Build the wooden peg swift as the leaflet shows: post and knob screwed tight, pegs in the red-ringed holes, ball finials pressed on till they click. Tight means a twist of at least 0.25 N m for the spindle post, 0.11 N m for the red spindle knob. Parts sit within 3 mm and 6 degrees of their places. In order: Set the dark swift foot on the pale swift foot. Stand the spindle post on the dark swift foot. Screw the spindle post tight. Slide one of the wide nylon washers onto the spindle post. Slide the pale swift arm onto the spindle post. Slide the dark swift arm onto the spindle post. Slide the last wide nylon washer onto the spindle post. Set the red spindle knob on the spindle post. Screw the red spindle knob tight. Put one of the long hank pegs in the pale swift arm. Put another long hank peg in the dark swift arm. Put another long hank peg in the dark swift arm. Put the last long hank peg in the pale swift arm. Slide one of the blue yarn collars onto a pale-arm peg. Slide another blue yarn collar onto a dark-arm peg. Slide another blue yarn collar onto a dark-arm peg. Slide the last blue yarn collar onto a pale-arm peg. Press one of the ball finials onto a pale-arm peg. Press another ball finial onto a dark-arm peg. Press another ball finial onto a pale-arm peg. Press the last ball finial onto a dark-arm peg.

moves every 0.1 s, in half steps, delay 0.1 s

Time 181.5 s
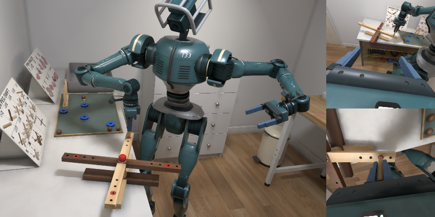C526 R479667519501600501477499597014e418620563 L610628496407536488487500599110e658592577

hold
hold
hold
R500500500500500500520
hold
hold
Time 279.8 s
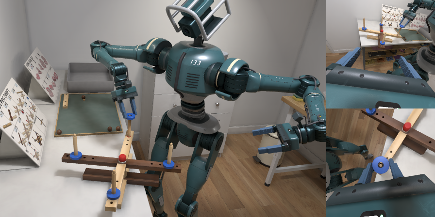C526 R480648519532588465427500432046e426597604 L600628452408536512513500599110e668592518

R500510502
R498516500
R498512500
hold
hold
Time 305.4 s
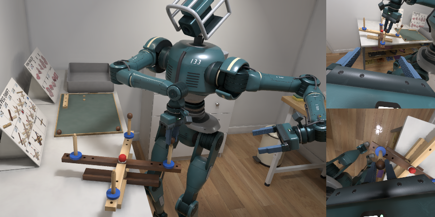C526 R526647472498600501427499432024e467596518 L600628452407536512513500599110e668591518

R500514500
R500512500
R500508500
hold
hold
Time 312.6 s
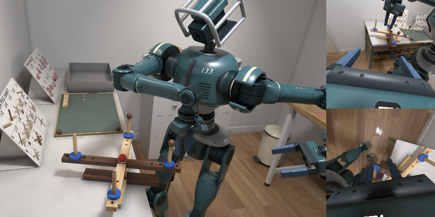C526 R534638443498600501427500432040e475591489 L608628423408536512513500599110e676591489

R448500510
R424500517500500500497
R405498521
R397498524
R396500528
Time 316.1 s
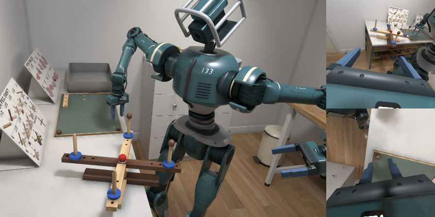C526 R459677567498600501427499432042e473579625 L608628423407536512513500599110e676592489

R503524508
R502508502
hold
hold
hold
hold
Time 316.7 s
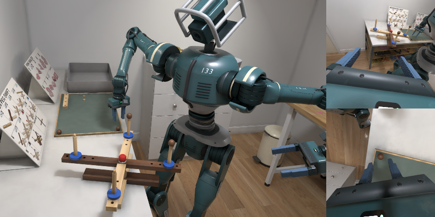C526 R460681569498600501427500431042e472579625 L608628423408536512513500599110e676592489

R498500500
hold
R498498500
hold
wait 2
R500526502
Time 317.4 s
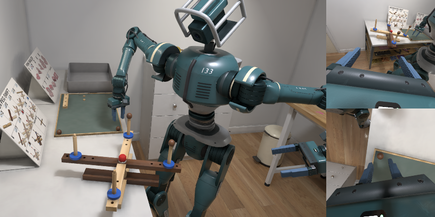C526 R459681569498600501427499432042e472579625 L608628423408536512513500599110e676592489

R500552504
R498562502
R498560500500498500500
R502548500
R502532502
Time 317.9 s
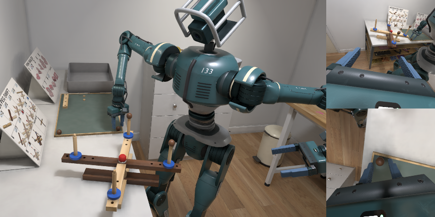C526 R459696569499600501428500431042e462585619 L608628423408536512513500599110e676592489

R502514502
hold
hold
hold
R500500500500500500460
R500500500500500500460
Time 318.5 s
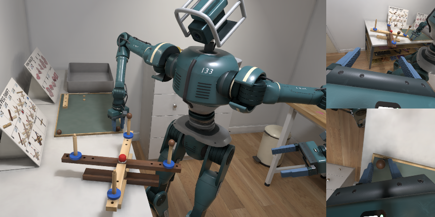C526 R459698570498600501428500431041e460586618 L608628423408536512513500599110e676592489

R500500500500500500464
hold
hold
hold
R500496498
R500476496
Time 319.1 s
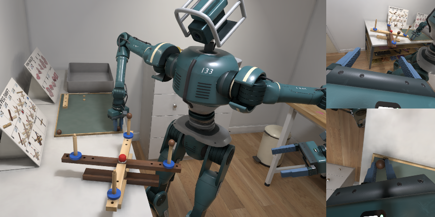C526 R459698570498600501428500431024e461586618 L608628423408536512513500599110e676592489

R501454488e528484521
R500442466e520496514
R499440439
R499438421
R500438413
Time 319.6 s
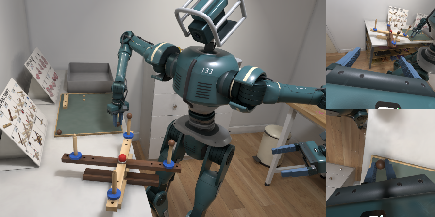C526 R459684560498600501428500431024e462586619 L608628423407536512513500599110e676591489

R500438411
R498440411
R498442409
R500442409
R500444411
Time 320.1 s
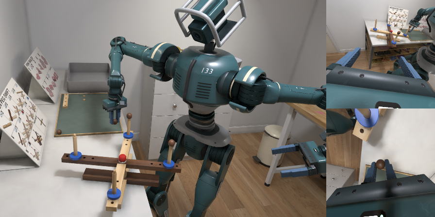C526 R459667536498600501428500431024e447593604 L608628423408536512513500599110e676591489

R500446411
R500446409
R500444409e459496405
R500444411e467488404
R500446409e473484404
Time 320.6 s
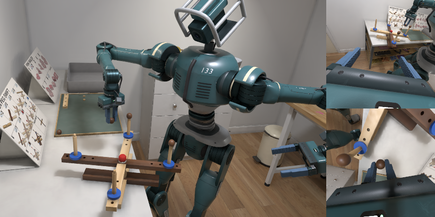C526 R459653514499600501428500431024e437594585 L608628423408536512513500599110e676591489

R500448409
R500452411
R501458407
R501466401
R505478400
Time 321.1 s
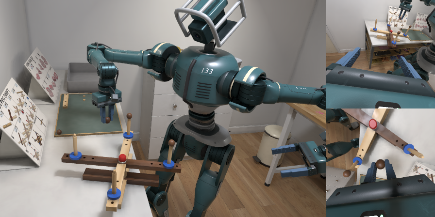C526 R459639486499600501428500431024e432589552 L608628423408536512513500599110e676591489

R513490403
R521498402
R528500401
R534504401
R536508401e545492409
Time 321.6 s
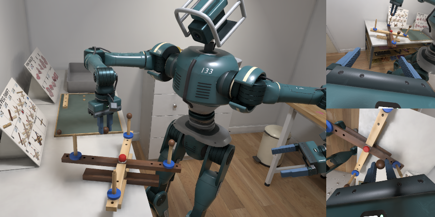C526 R463636462499600502428500431024e437588531 L608628423408536512513500599110e676591489

R536512401e550498413
R535514403e558504414
R533518407
R528518417
R519522444
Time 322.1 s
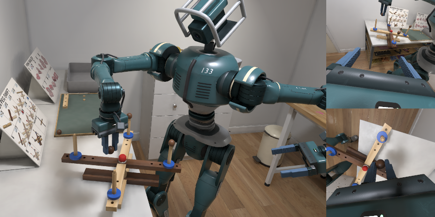C526 R474640433499600502428500431024e456589503 L608628423408536512513500599110e676592489

R507528471
R499520488
hold
R500502500
hold
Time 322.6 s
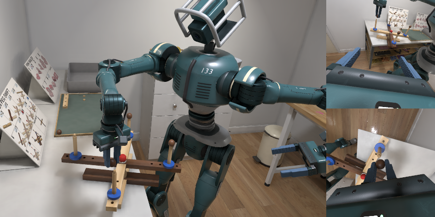C526 R476644427498600501428499431024e459590499 L608628423408536512513500599110e676592489

hold
hold
R509500493500502500500
R518500486
R516506488
R505512494
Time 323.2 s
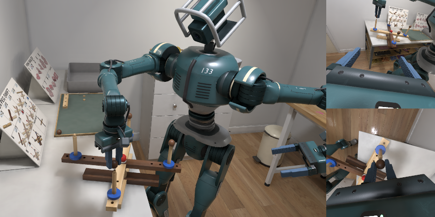C526 R478644425498600501427500432024e461590498 L608628423408536512513500599110e676592489

R498510500
hold
hold
hold
R502502500
hold
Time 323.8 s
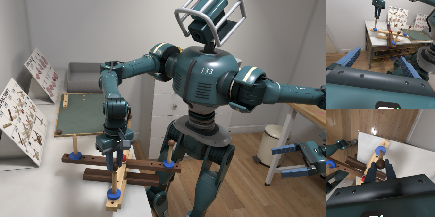C526 R478645425498600501427499432024e462591497 L608628423408536512513500599110e676592489

R502508500
R500512500
R500514500
R500514500
hold
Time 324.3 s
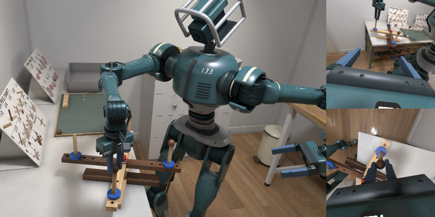C526 R478649425498600501427499432024e462593497 L608628423408536512513500599110e676592489

R500504500
hold
hold
R500514500
R502526500
R502524500
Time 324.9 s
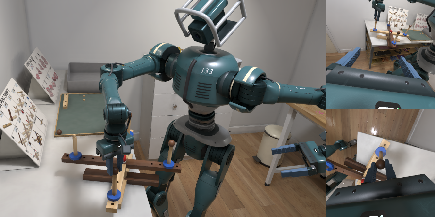C526 R478651425498600501427499432024e462594497 L608628423407536512513500599110e676592489

R500514500
R500512502
hold
hold
R500496500
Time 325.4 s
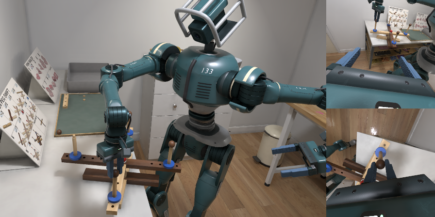C526 R478653425498600500427499432024e462595497 L608628423407536512513500599110e676592489

R498484500
R498474500
R500470502
R500480502
hold
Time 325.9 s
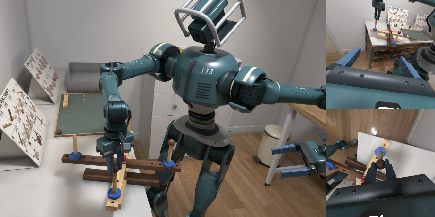C526 R478647425498600501427499432024e462593497 L608628423407536512513500599110e676592489

hold
hold
hold
R496508500
R492518499
hold
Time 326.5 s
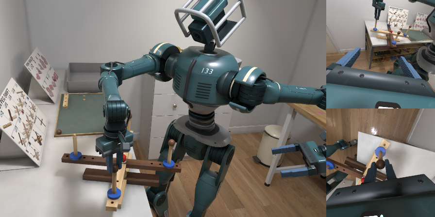C526 R477649425499600501427500432024e462593497 L608628423408536512513500599110e676592489

hold
R500500500
hold
R500502500500500500518
hold
hold
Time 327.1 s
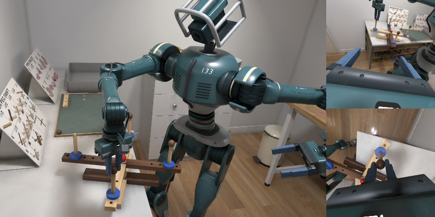C526 R477649425498600501427499432029e462593497 L608628423408536512513500599110e676592489

hold
R500496500
R496474502
R489454509500498500500
R472452531500492500500
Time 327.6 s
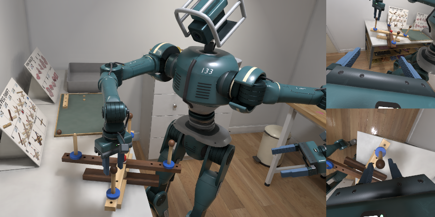C526 R477647425498600501427499432042e461592498 L608628423408536512513500599110e676592489

R457462555500486500500
R443470574500482500500
R438476579500480500500
R438482583502480498500
R438486587502480498500
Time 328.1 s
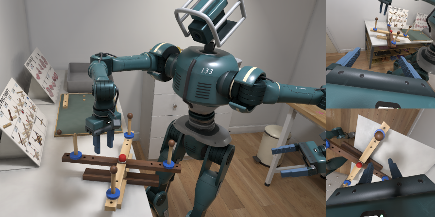C526 R463637442498600500438499421042e444587517 L608628423407536512513500599110e676592489

R438488587500480500500
R438490587500480500500
R436496585502482500500
R434504583502482500500
R436512581502480500500
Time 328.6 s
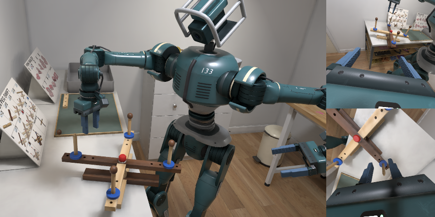C526 R448634464498600500452499412042e435587537 L608628423407536512513500599110e676592489

R438518581502480500500
R438526581500480498500
R438534581500480498500
R438540581500482500500
R442542580502482502500e505504575
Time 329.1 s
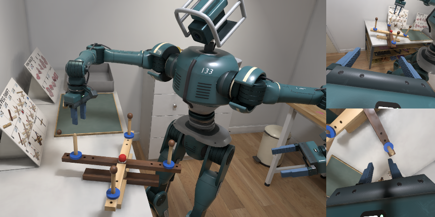C526 R430640486499600499470499405042e432591561 L608628423407536512513500599110e676592489

R445542578502480500500
R443544578500480500500
R443550578500480500500
R445550576500480500500
R445548574500480500500
